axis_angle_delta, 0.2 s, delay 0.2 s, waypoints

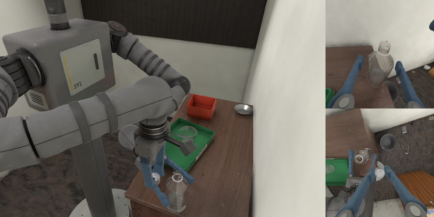R 507 -186 214, 0 0 -100, 8 -100 0, 29. L 543 -105 83, 90 -24 -38, -25 -97 0, 103. Camera 718 -519 695, -41 73 -55, 87 49 0

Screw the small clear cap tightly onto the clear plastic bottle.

right position: -0.1 0.0 -0.1; gripper: 0.0
left position: 0.0 -0.1 0.1; rotation: 0.48 -0.59 -0.65 0.5; gripper: 6.3
